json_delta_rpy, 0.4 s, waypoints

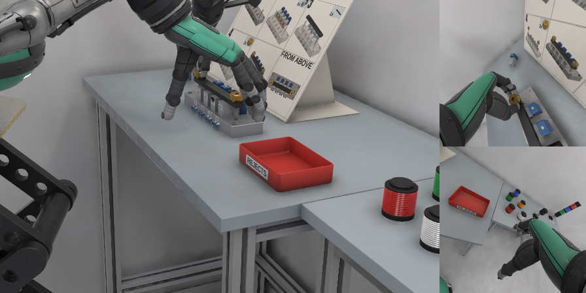R 411 -171 187, 0 0 -100, 99 17 0, 96, tips 15 -12 123, 21 106 124, 4 106 125, -13 107 122, -28 104 102. L 386 424 82, 1 0 -100, 38 -92 0, 18, tips 14 -30 124, 24 -63 125, 6 -65 125, -10 -43 56, -22 -42 51. Camera 410 -1021 466, 1 93 -36, 100 -1 2

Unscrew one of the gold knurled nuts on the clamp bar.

{"right": {"position": {"x": -0.5, "y": 0.6, "z": 0.4}, "rotation": {"roll": -0.1, "pitch": 0.3, "yaw": -0.7}}, "left": {"position": {"x": -2.6, "y": 1.2, "z": -0.5}, "rotation": {"roll": 0.0, "pitch": 0.6, "yaw": 7.4}, "grip": 0.04, "thumb": {"thumb_x": 4.4, "thumb_y": -33.6, "thumb_z": -15.0}, "index": {"index_x": -3.4, "index_y": 17.9, "index_z": -6.8}, "middle": {"middle_x": -0.3, "middle_y": 16.7, "middle_z": -7.5}, "ring": {"ring_x": -0.1, "ring_y": 0.4, "ring_z": 0.0}, "little": {"little_x": 0.9, "little_y": 1.2, "little_z": 1.0}}}
